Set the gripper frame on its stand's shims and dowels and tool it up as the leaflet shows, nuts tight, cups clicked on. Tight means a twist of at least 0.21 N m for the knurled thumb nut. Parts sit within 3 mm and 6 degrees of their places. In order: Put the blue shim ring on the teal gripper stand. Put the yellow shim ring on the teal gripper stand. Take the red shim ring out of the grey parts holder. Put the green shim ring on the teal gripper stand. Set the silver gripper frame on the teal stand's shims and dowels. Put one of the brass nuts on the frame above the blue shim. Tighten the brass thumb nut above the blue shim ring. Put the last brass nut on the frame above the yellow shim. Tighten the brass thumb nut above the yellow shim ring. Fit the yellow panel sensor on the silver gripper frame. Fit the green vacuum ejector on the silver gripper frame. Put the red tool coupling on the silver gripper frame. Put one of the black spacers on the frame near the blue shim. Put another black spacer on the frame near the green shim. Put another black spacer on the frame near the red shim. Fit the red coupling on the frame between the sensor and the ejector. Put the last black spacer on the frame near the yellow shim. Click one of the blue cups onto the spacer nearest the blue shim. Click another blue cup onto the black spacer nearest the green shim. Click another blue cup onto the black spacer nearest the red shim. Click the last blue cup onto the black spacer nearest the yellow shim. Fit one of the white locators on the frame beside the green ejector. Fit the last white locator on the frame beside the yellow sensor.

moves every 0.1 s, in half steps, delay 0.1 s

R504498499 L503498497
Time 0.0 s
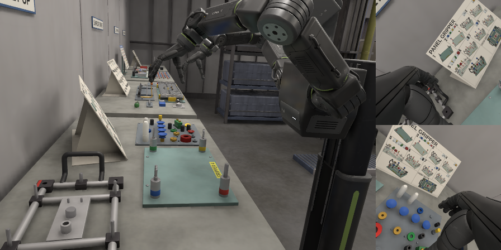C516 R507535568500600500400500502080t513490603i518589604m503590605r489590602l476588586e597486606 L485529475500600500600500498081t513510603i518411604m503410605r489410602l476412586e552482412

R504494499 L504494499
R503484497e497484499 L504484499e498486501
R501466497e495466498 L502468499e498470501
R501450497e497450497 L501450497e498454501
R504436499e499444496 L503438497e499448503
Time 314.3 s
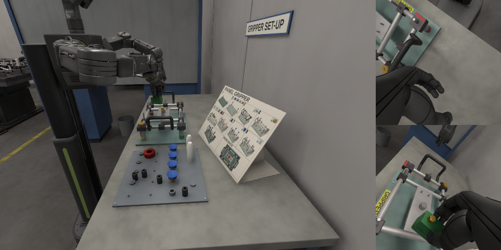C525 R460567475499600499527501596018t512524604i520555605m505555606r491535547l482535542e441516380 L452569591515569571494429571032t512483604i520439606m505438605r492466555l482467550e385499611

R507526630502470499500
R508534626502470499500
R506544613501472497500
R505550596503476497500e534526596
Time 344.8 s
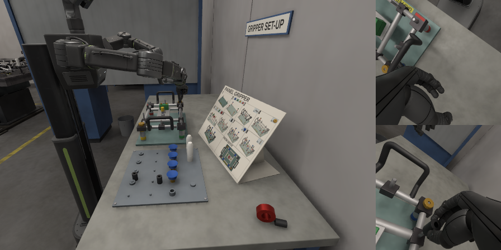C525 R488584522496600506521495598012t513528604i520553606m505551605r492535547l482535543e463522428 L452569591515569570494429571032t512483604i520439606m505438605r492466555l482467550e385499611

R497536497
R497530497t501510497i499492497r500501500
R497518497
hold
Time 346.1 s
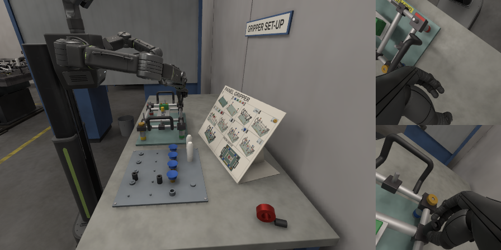C525 R487585521497600506521495598018t513525605i520557606m505555606r492536547l482535543e463522428 L452569591515569570494429571032t512483604i520439606m505438605r492466555l482467550e385499611

R490444428499500498500t500493499i500507499m500507499r500499504l500499503
R487450396497502499500t500494500i499504499m500505499r500499503l500499502e483460403
R484456376i499501500m500501499r500499505l501499504e472464388
R484464365498502501500i500498500m500499500r500499504l500500503e461472382
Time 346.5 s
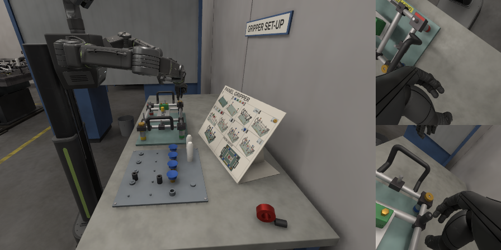C525 R486578509498600505522495597031t512519604i520563605m505562605r492535550l482534545e462518417 L452569591515569570494429571032t512483604i520439606m505438605r492466555l482467550e385499611

R483470363r500499504
R483476363498502501500l500500501
R484482360l501499502
R483486359496502502500r500500501e423496396
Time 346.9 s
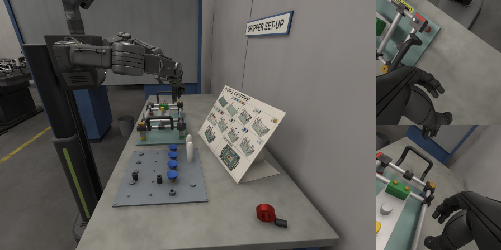C525 R484572486499600505523495597030t512518605i520561605m505561605r492534555l482534548e454514396 L452569591515569570494429571032t512483604i520439606m505438605r492466555l482467550e385500611

R482490357l500500501e418494403
R483492359496502502500l500500501e413494412
R483498359e411500422
R484500360498502501500
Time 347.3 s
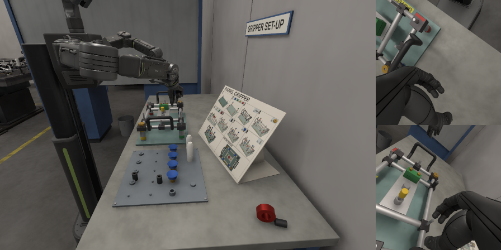C525 R481571458499600504524497597030t512518605i520561605m505561605r492534555l482533550e435513375 L452569591515569570494429571032t512483604i520439606m505438605r492466555l482467550e385499611

R484504360
R483508359497502499500
R483510359
R483516359497502499500
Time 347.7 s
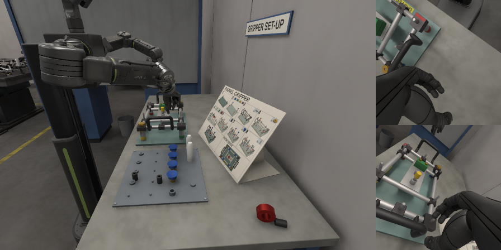C525 R479572437499600503525497597030t512518605i520561605m505561605r492534555l482533550e423514367 L452569591515569570494429571032t512483604i520439606m505438605r492466555l482467550e385499611

R484520360496502502500
R485526362
R484532365496502500500
R485542367497502499500
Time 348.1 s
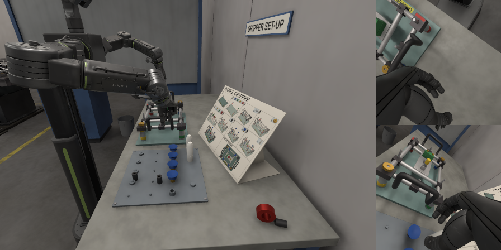C525 R477575413499600502526498596030t512518605i520561605m505561605r492534556l482533550e409513361 L452569591515569571494429571032t512483604i520439606m505438605r492466555l482467550e385499611

R484550369497502499500
R484562376497502499500
R486574384
R488586405497502499500
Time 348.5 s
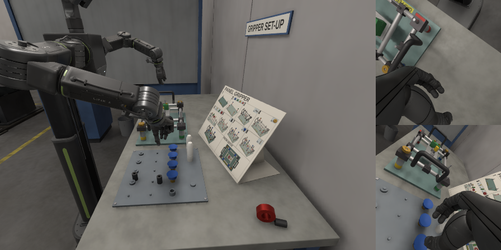C525 R474585391500600502527498596030t512518605i520561605m505561605r492534556l482533550e403513360 L452569591515569571494429571032t512483604i520439606m505438605r492466555l482467550e385499611

R491590425
R492586453496504500500
R494574472
R495554489
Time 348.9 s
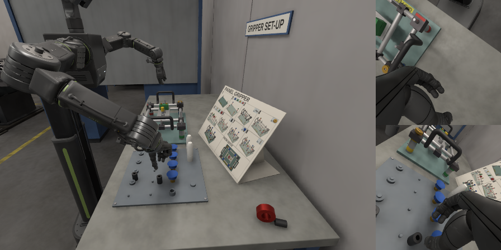C525 R473600379499600501529499596030t512518605i520561605m505561605r492534556l482533550e407515361 L452569591515569571494429571032t512483604i520439606m505438605r492466555l482467550e385499611

R497534497
hold
hold
R498500501
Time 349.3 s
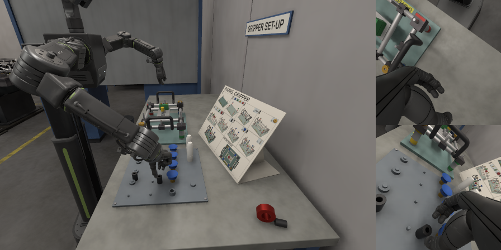C525 R473606378500600500529500596030t512518605i520561605m505561605r492534556l482533550e411517362 L452569591515569571494429571032t512483604i520439606m505438605r492466555l482467550e385499611

hold
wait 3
R497498503
R498496505
hold
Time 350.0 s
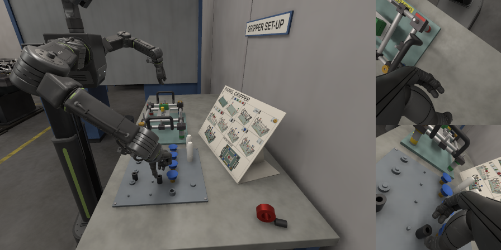C525 R473606378500600500529500596030t512518605i520561605m505561605r492534556l482533550e411517362 L452569591515569571494429571032t512483604i520439606m505438605r492466555l482467550e385499611

hold
hold
R498506501
R496516500
R496524500
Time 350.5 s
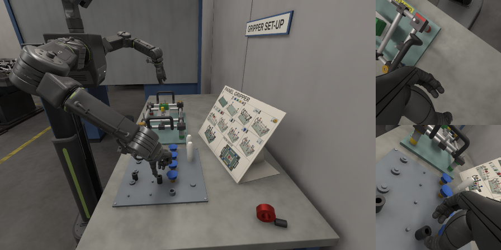C525 R473606378500600500529500596030t512518605i520561605m505561605r492534556l482533550e411517362 L452569591515569571494429571032t512483604i520439606m505438605r492466555l482467550e385499611

R496528500
R498528501
R498524501t500504500i500498500m500497500
R498516501t500506500i500496500m500495500
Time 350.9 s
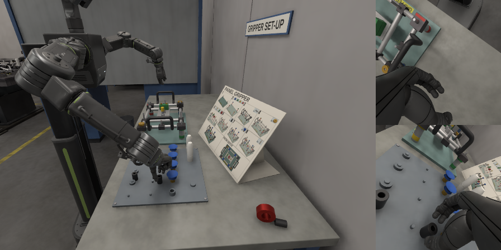C525 R473611378500600500529500596030t512518605i520561605m505561605r492534556l482533550e414519363 L452569591515569571494429571032t512483604i520439606m505438605r492466555l482467550e385499611

R498508501t500506500i500496500
Rt500505500i500496500m500495500
Rt500505500i500496500m500495500
Rt500505500i500496500m500495500
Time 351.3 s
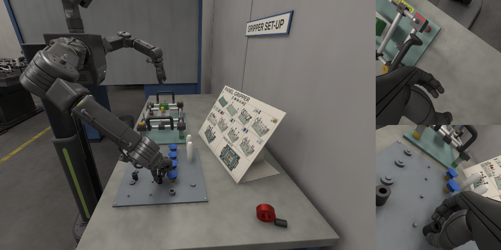C525 R473613378500600500529500596018t513524605i520556605m505555605r492534556l482533550e415520364 L452569591515569571494429571032t512483604i520439606m505438605r492466555l482467550e385499611

Rt500505500i500496500m500495500
Rt500501499i500495500m500500499
Rt500505498i499499499m500498499l500500499
R498490501t501510497i499498499m500496498r500500498l500500498
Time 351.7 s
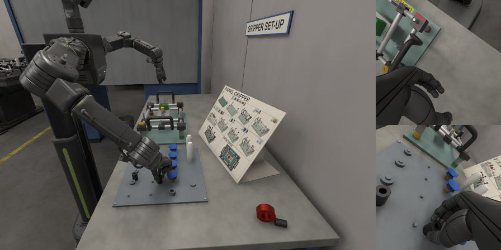C525 R473613378500600500529500596014t512526605i521553606m505552605r492534556l482533550e415520364 L452569591515569571494429571032t512483604i520439606m505438605r492466555l482467550e385499611

R498478501t501512497i499498499
R497458503t501509498r500500497l501500498
R499440507i499496499l501500498
R499418518r500500498
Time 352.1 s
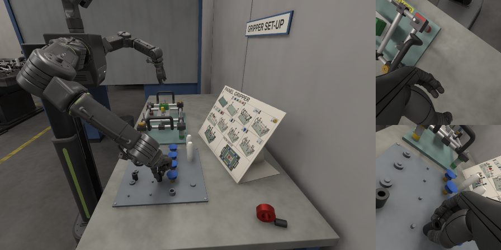C525 R473610378500600500529500596013t513528604i520554605m506553605r492534553l482533548e413519363 L452569591515569571494429571032t512483604i520439606m505438605r492466555l482467550e385499611

R504404533r500500498l500500498
R506396554t501509497i500495498m499495498r500500498l500500498
R511398574t501510497i500494498r500500498
R514406590r500500498l500500498
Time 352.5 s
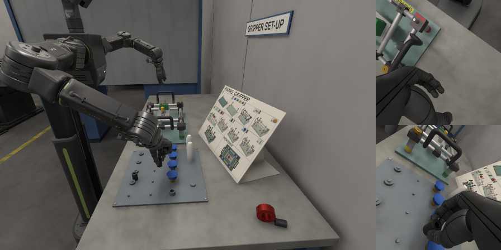C525 R474595383500600500529500596013t513528605i520554605m505552605r492533551l482533546e406514360 L452569591515569571494429570032t512483604i520439606m505438605r492466555l482467550e385499611

R516416605i499495499m500495498r500500498
R517430613l500501498
R518438619
R519448623t500510497r499501499
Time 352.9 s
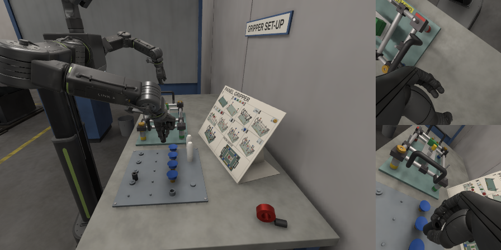C525 R477580400500600499529501596012t513528605i520554605m505552605r492533549l482533544e405512360 L452569591515569571494429571032t512483604i520439606m505438605r492466555l482467550e386499611

R518456625
R519464627
R520470629
R519476632e582504536 Le502500499
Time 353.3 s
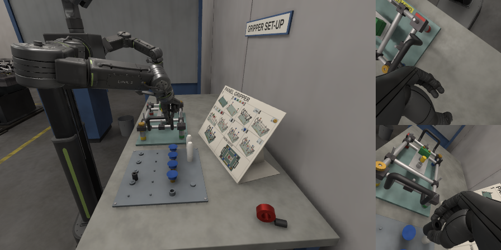C525 R481571424499600499529501596012t512528604i520554605m505552605r491534548l482534543e416514364 L452569591515569571494429571032t512483604i520439606m505438605r492466555l482467550e385499611

R519482632r500501499l500501499
R519488632
R519494632
R519502632
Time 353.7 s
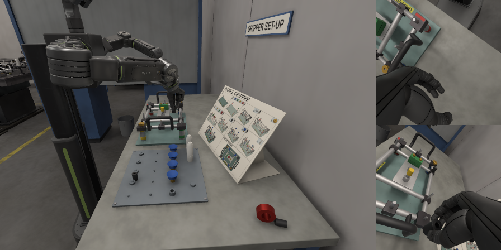C525 R484569444499600499529501596012t512528604i520554605m505552605r491535547l482535543e428515370 L452569591515569571494429571032t512483604i520439606m505438605r492466555l482467550e385499611

R520510629e589508578
R517522617e577508575
R514530601
R509538575
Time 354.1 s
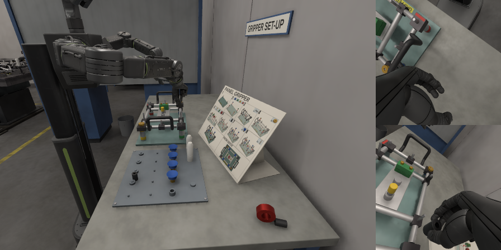C525 R488570467499600499529501596012t512528604i520554605m505552605r492535547l482535542e443516382 L452569591515569571494429571032t512483604i520439606m505438605r492466555l482467550e385499611

R507540550
R502534525
R500526509
hold
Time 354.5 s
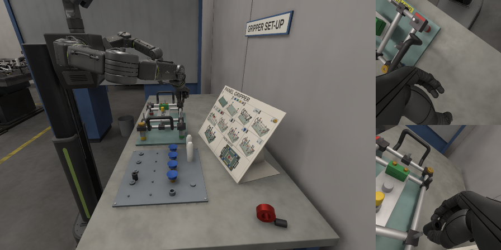C525 R490577478499600500529501596012t512528604i520554605m505552605r492535547l482535542e450519391 L452569591515569570494429571032t512483604i520439606m505438605r492466555l482467550e385499611

R499506498
hold
hold
hold
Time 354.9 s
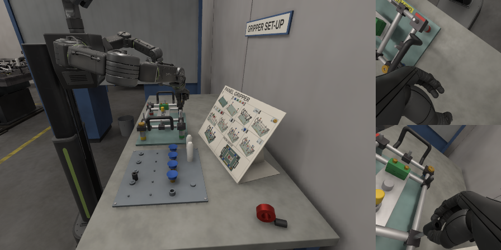C525 R490579478500600500529500596012t512528604i520554605m505552605r492535547l482535542e450520391 L452569591515569571494429571032t512483604i520439606m505438605r492466555l482467550e385499611

hold
hold
R497498497
R497500497
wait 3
R498506496502500499500
R499512494505500498500
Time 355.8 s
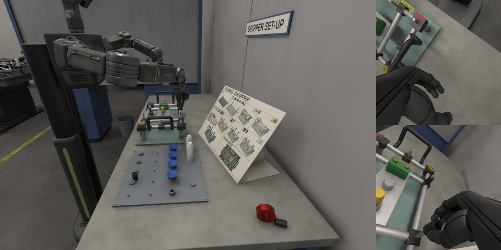C525 R490579478500600500529500596012t512528604i520554605m505552605r492535547l482535542e450520391 L452569591515569571494429571032t512483604i520439606m505438605r492466555l482467550e385499611

R499518494
R498520496
R498524496
R497530499
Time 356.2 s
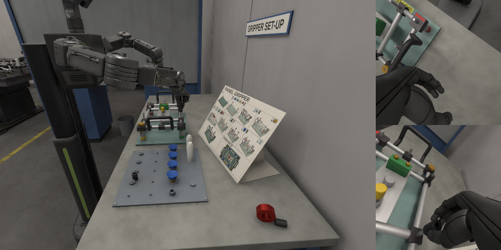C525 R490582477501600502529498596012t512528604i520554605m505552605r492535547l482535542e449522390 L452569591515569571494429571032t512483604i520439606m505438605r492466555l482467550e385499611

R497536499
R497538499
R497536499
R497528499
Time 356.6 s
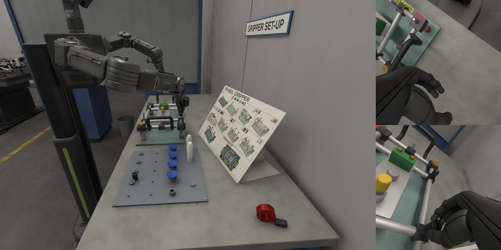C525 R490588477500600502529498596012t512528604i520554605m505552605r492535547l482535542e449524391 L452569591515569570494429571032t512483604i520439606m505438605r492466555l482467550e385499611

R497518499
Ri499494498r500501500
hold
hold
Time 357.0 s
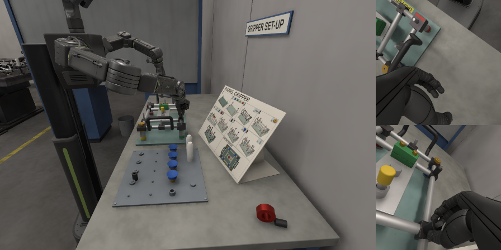C525 R490592477501600502529498596012t512528604i520553605m505552605r492536547l482535542e449526392 L452569591515569571494429571032t512483604i520439606m505438605r492466555l482467550e385499611

R497498499t501507498i499496499m500497499
R497494499t500502500i500499500m500499500
R497486499t500499500i500501500m500501500
R499474498t500499500i500501500m500501500e501486497
R498456496500502500500t500498500i500502500m500502500e503474497
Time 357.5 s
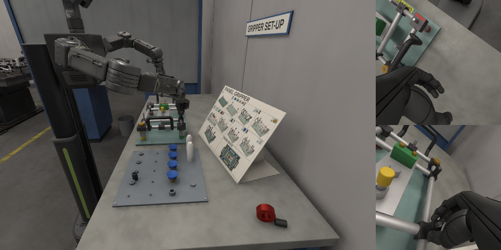C525 R490590477501600502529498596015t512526605i520555605m505553605r492536547l482535542e449526392 L452569591515569571494429571032t512483604i520439606m505438605r492466555l482467550e385499611

R495440493501504502500t500498500i500503500m500502500
R488426479500508500500t500493500i500506500m500505500r500499501l500500501
R480420459500512500500t500493500i500506500m500506500r500500503l500499503
R469426431500516500500i500503500r500499503l501497504
